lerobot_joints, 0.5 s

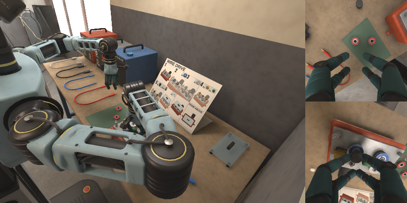R joints 98 60 -101 132 -95 78 144, 383 -165 943, 12 7 -99, -32 95 3, 19, tips 19 -17 130, 19 19 131, -19 6 127, -19 -6 127. L joints 91 45 -82 110 -87 97 -65, 439 151 1001, 0 0 -100, -64 -77 0, 28, tips 19 22 131, 19 -22 131, -19 -21 131, -19 22 131. Torso joints 687. Base. Camera 92 -562 1456, 55 60 -58, 76 -65 6
{"right_j1.pos": 98.2, "right_j2.pos": 60.0, "right_j3.pos": -101.3, "right_j4.pos": 132.2, "right_j5.pos": -95.5, "right_j6.pos": 78.0, "right_j7.pos": 144.2, "right_grip.pos": 17, "right_thumb_x.pos": 18.9, "right_thumb_y.pos": -17.0, "right_thumb_z.pos": 130.2, "right_index_x.pos": 18.6, "right_index_y.pos": 18.5, "right_index_z.pos": 131.0, "right_middle_x.pos": -18.6, "right_middle_y.pos": 6.3, "right_middle_z.pos": 126.8, "right_ring_x.pos": -18.6, "right_ring_y.pos": -6.3, "right_ring_z.pos": 127.1, "left_j1.pos": 90.8, "left_j2.pos": 45.4, "left_j3.pos": -82.4, "left_j4.pos": 110.4, "left_j5.pos": -87.0, "left_j6.pos": 97.4, "left_j7.pos": -64.6, "left_grip.pos": 25, "left_thumb_x.pos": 18.7, "left_thumb_y.pos": 21.8, "left_thumb_z.pos": 130.9, "left_index_x.pos": 18.6, "left_index_y.pos": -22.2, "left_index_z.pos": 130.9, "left_middle_x.pos": -18.6, "left_middle_y.pos": -21.3, "left_middle_z.pos": 130.7, "left_ring_x.pos": -18.6, "left_ring_y.pos": 21.8, "left_ring_z.pos": 130.8, "t1.pos": 687.5, "forward.pos": 0.0, "left.pos": 0.0, "turn_left.pos": 0.0}

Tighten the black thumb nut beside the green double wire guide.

{"right_j1.pos": 99.8, "right_j2.pos": 59.4, "right_j3.pos": -102.8, "right_j4.pos": 132.5, "right_j5.pos": -96.3, "right_j6.pos": 79.1, "right_j7.pos": 156.9, "right_grip.pos": 4, "right_thumb_x.pos": 18.5, "right_thumb_y.pos": -7.8, "right_thumb_z.pos": 127.3, "right_index_x.pos": 14.6, "right_index_y.pos": 2.8, "right_index_z.pos": 124.8, "right_middle_x.pos": -18.6, "right_middle_y.pos": 2.4, "right_middle_z.pos": 125.0, "right_ring_x.pos": -18.6, "right_ring_y.pos": -2.0, "right_ring_z.pos": 125.3, "left_j1.pos": 90.8, "left_j2.pos": 45.4, "left_j3.pos": -82.4, "left_j4.pos": 110.5, "left_j5.pos": -87.0, "left_j6.pos": 97.4, "left_j7.pos": -64.5, "left_grip.pos": 25, "left_thumb_x.pos": 18.7, "left_thumb_y.pos": 21.5, "left_thumb_z.pos": 131.0, "left_index_x.pos": 18.6, "left_index_y.pos": -23.2, "left_index_z.pos": 130.9, "left_middle_x.pos": -18.6, "left_middle_y.pos": -20.8, "left_middle_z.pos": 130.1, "left_ring_x.pos": -18.6, "left_ring_y.pos": 21.0, "left_ring_z.pos": 131.2, "t1.pos": 687.2, "forward.pos": -0.1, "left.pos": 0.0, "turn_left.pos": 0.0}
